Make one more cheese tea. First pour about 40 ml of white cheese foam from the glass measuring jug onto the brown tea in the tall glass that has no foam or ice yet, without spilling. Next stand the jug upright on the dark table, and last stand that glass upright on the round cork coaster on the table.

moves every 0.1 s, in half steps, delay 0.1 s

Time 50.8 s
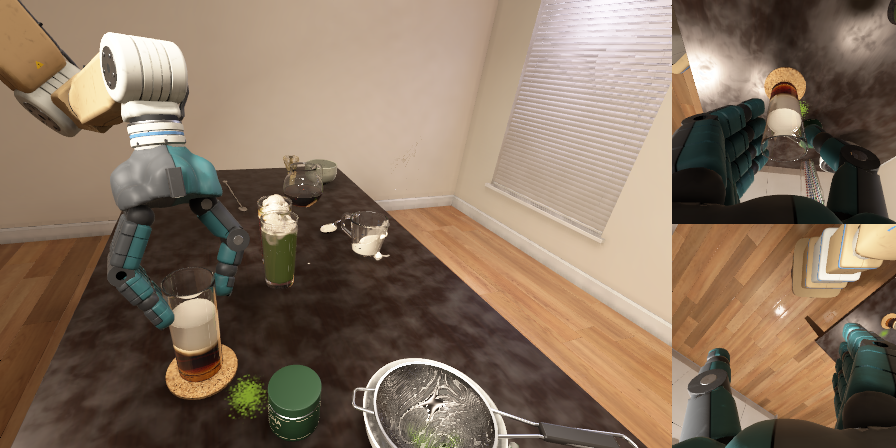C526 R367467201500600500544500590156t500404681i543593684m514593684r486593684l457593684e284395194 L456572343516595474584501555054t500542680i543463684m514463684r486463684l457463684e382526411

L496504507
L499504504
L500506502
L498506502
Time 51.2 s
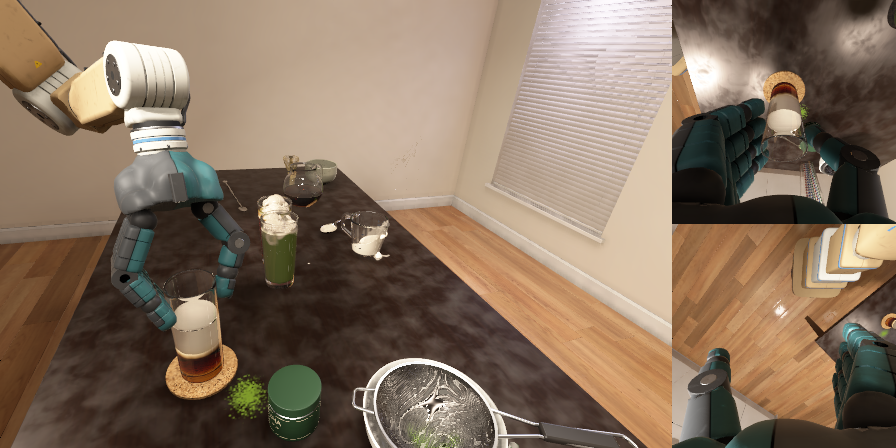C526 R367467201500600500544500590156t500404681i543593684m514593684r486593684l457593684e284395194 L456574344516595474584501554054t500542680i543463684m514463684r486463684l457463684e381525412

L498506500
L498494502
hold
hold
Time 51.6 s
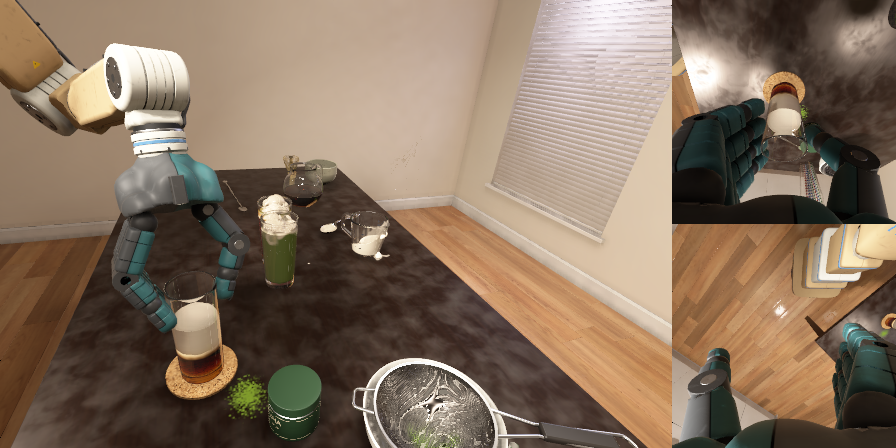C526 R367467201500600500544500590156t500404681i543593684m514593684r486593684l457593684e284395194 L456575344516595474584501555054t500542680i543463684m514463684r486463684l457463684e381526411

hold
hold
hold
L498498502t500479495i500510498m500511497r500510498l500510498
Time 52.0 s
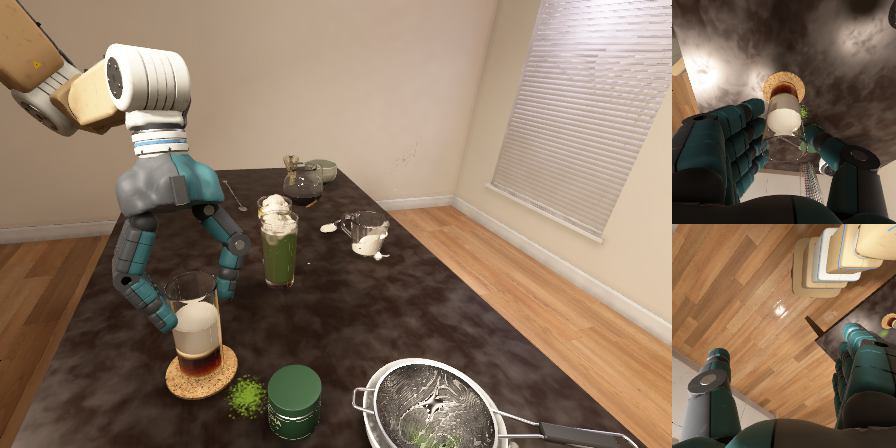C526 R367467201500600500544500590156t500404681i543593684m514593684r486593684l457593684e284395194 L456575344516595474584501555054t500542680i543463684m514463684r486463684l457463684e381526411

Lt500491498i500504499m500505499r500504499l500504499
Lt500501500i500499500m500499500r500499500l500499500
Lt500501500
Lt500501500i500498500m500498500r500498500l500498500
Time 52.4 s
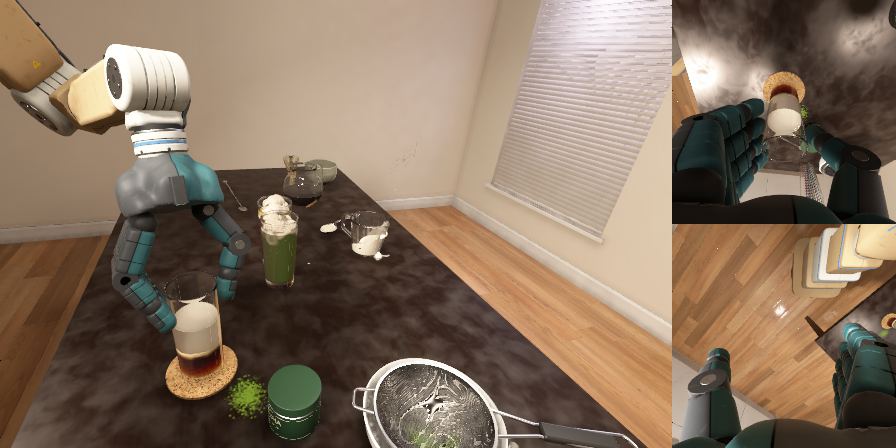C526 R367467201500600500544500590156t500404681i543593684m514593684r486593684l457593684e284395194 L456575344516595474584501555057t500544680i543462684m514462684r486462684l457462684e381526411

Lt500501500i500498500m500498500r500498500l500498500
Lt500504500i500495500m500495500r500495500l500495500
Lt500511500i500490500m500490500r500488500l500490500
Lt500517500i500485500m500485500r500483500l500485500
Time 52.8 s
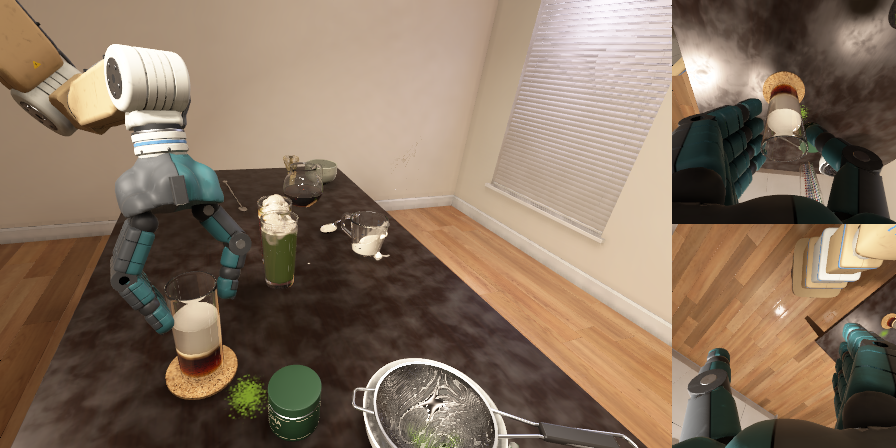C526 R367467201500600500544500590156t500404681i543593684m514593684r486593684l457593684e284395194 L456575344516595474584501555063t500546680i543458684m514458684r486458684l457458684e381526411

L498496500t500518501i500483500m500483500r500482500l500483500
Lt500514501i500486500m500486500r500485500l500486500
Lt500509500r500491500
hold
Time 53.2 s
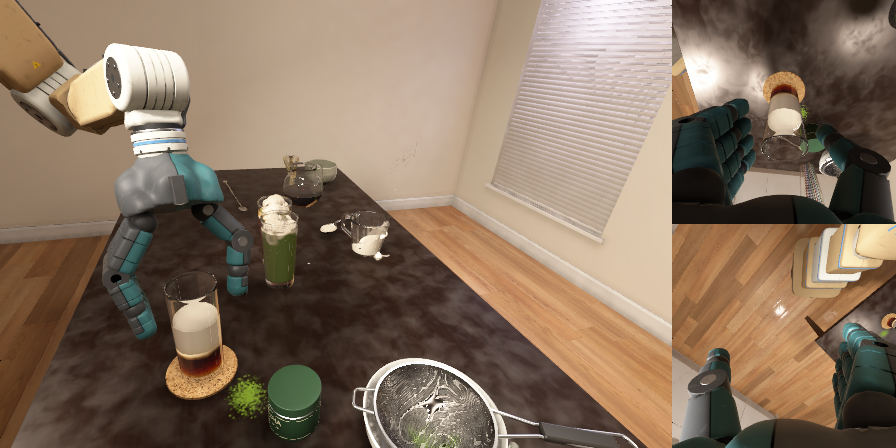C526 R367467201500600500544500590156t500404681i543593684m514593684r486593684l457593684e284395194 L456575344516595474584501555098t500563681i543439684m514439684r486439684l457439684e381526411

hold
L498498502
hold
hold
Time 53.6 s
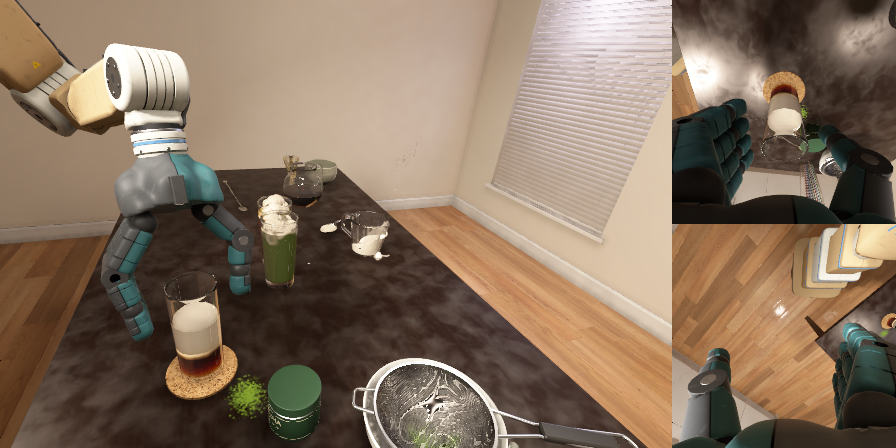C526 R367467201500600500544500590156t500404681i543593684m514593684r486593684l457593684e284395194 L455575344516595474584501555103t500566680i543437684m514437684r486437684l457437684e381526411

hold
hold
L497482504
L495464507
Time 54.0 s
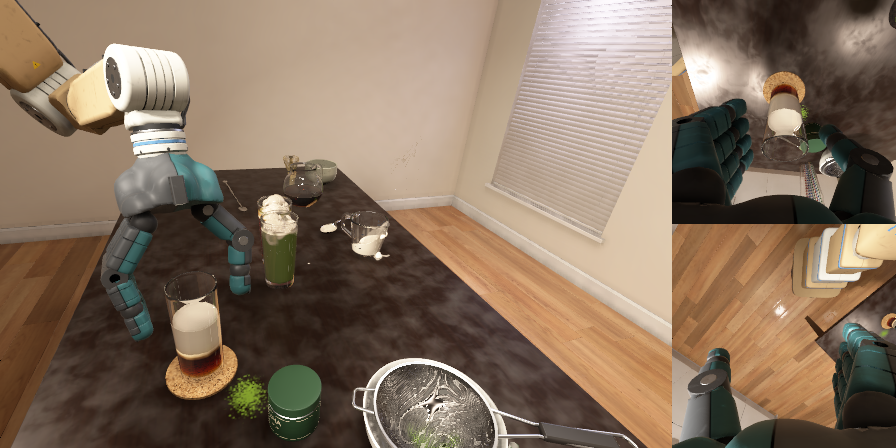C526 R367467201500600500544500590156t500404681i543593684m514593684r486593684l457593684e284395194 L455575344516595474584501555103t500566680i543437684m514437684r486437684l457437684e381526411

L494442511
L491426515
L489416514
L489416514
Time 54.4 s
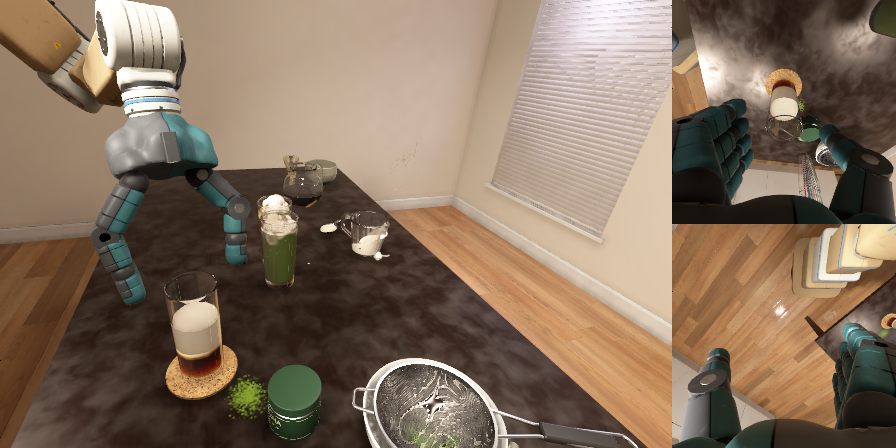C526 R367467201500600500544500590156t500404681i543593684m514593684r486593684l457593684e284395194 L454561347516595475584500555103t500566680i543437684m514437684r486437684l457437684e387517421

L489424514
L489434512
L490450508
L493462505
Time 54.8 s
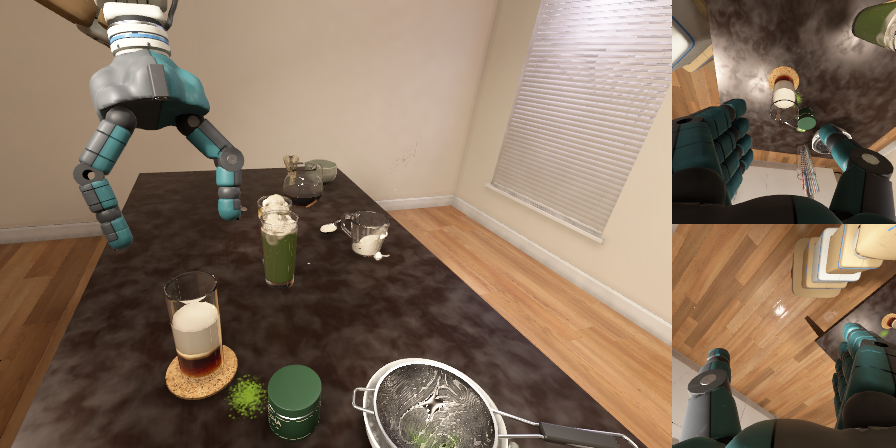C526 R367467201500600500544500590156t500404681i543593684m514593684r486593684l457593684e284395194 L452547349516595475584500555103t500566680i543437684m514437684r486437684l457437684e398493435

L495478503
hold
hold
hold
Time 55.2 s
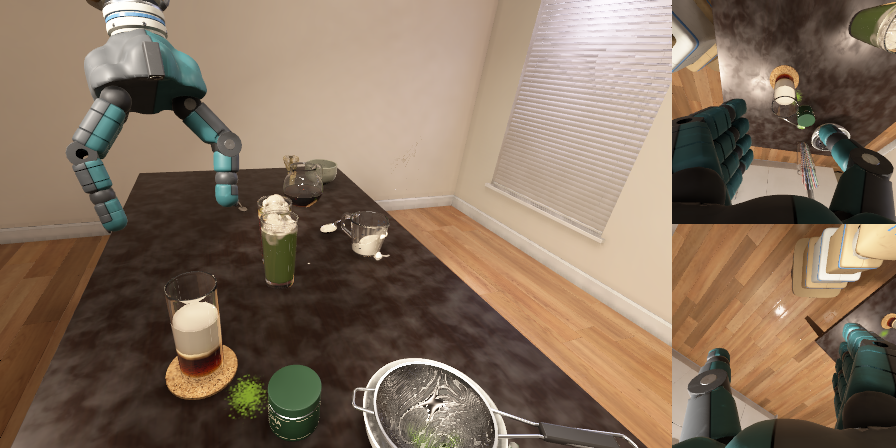C526 R367467201500600500544500590156t500404681i543593684m514593684r486593684l457593684e284394194 L452543350516595475584500555103t500566680i543437684m514437684r486437684l457437684e402481439

hold
hold
hold
hold
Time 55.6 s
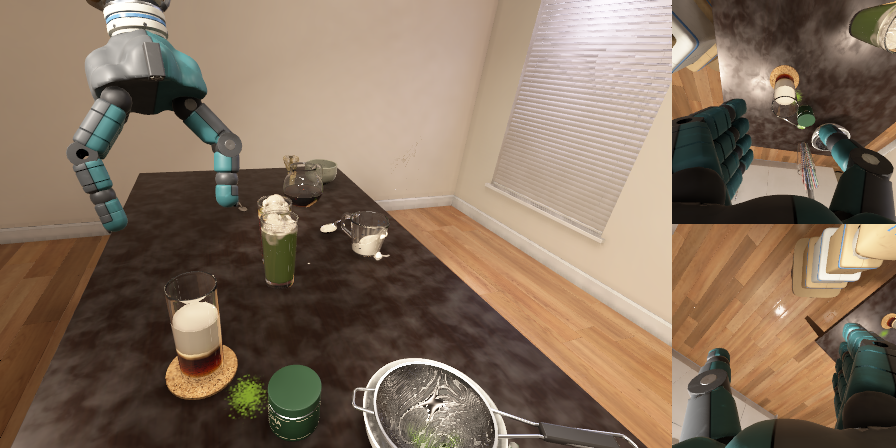C526 R367467201500600500544500590156t500404681i543593684m514593684r486593684l457593684e284395194 L452543350516595475584500555103t500566680i543437684m514437684r486437684l457437684e402481439

hold
hold
hold
hold
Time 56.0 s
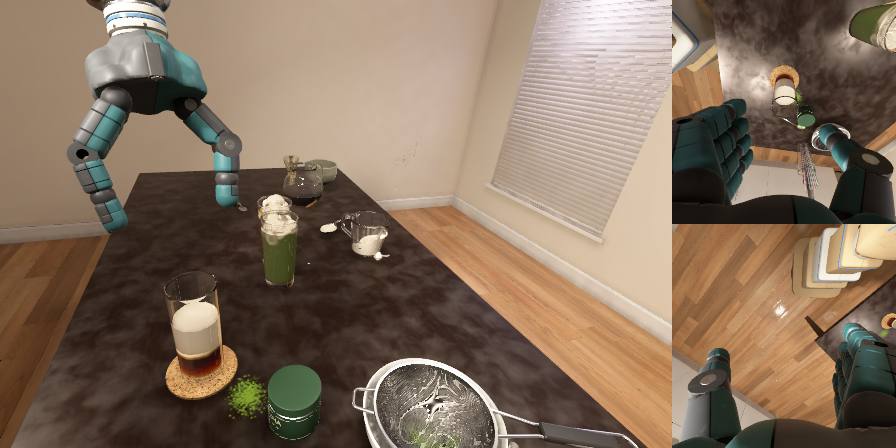C526 R367467201500600500544500590156t500404681i543593684m514593684r486593684l457593684e284395194 L452543350516595475584500555103t500566680i543437684m514437684r486437684l457437684e402481439

hold
hold
hold
hold
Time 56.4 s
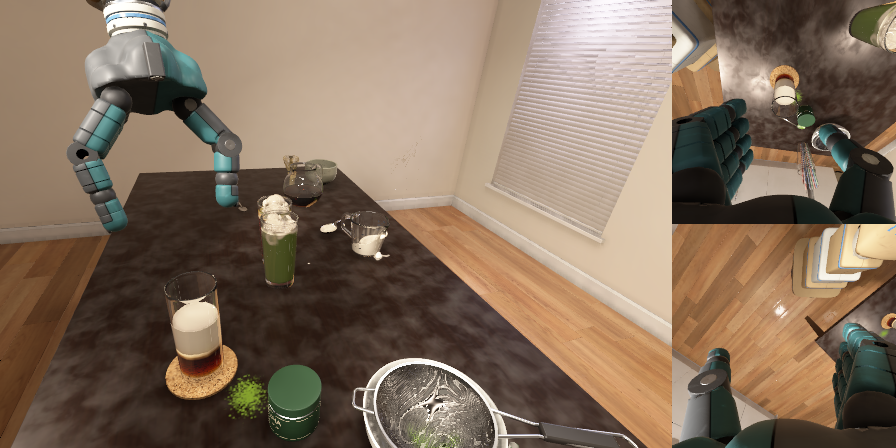C526 R367467201500600500544500590156t500404681i543593684m514593684r486593684l457593684e284395194 L452543350516595475584500555103t500566680i543437684m514437684r486437684l457437684e402481439

hold
hold
hold
hold
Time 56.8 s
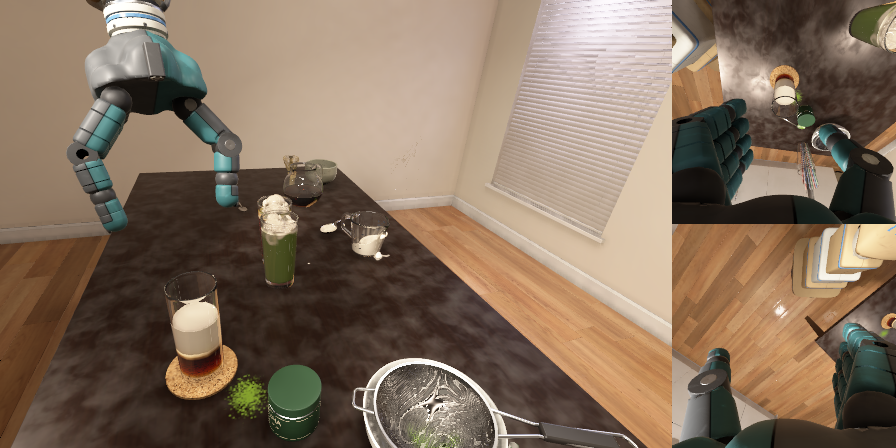C526 R367467201500600500544500590156t500404681i543593684m514593684r486593684l457593684e284395194 L452543350516595475584500555103t500566680i543437684m514437684r486437684l457437684e402481439

done
